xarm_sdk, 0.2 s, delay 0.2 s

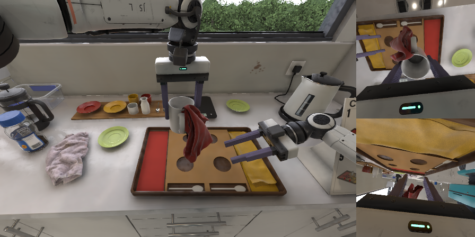R 443 -200 81, 1 91 -41, -100 0 0, 56. L 508 -34 199, 0 0 -100, -2 100 0, 78. Base. Head -3 39. Camera 156 -4 465, 78 -4 -63, -5 -100 0
right.set_servo_cartesian([443.0, -200.4, 80.7, -179.3, 65.7, -89.6])
right.set_gripper_position(374)
left.set_servo_cartesian([508.0, -33.5, 198.6, -179.8, 0.2, -178.6])
left.set_gripper_position(520)
base.move(0.0, 0.0, 0.0)
head.move(-3.0, 39.0)

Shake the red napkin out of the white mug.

right.set_servo_cartesian([442.8, -200.4, 80.8, -179.3, 65.7, -89.6])
left.set_servo_cartesian([506.2, -32.3, 198.4, -179.8, 0.2, -166.4])
left.set_gripper_position(454)
base.move(-0.1, 0.1, 0.0)
